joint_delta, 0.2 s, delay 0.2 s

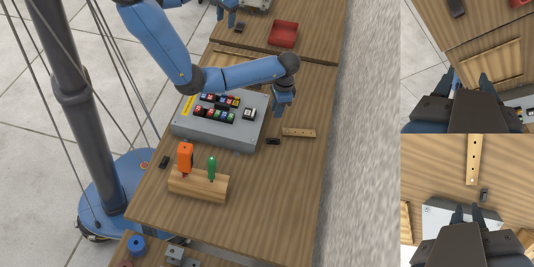R joints 8 17 79 0 -96 5, 534 -279 106, 0 1 -100, -23 -97 0, 24. L joints 0 20 86 0 -106 17, 553 217 167, 0 0 -100, 29 -96 0, 60. Torso joints 845. Base. Camera -63 -1024 1102, 24 59 -78, 93 -37 0

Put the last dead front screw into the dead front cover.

R527581315499609437500 L500499501500499500500 B500500500
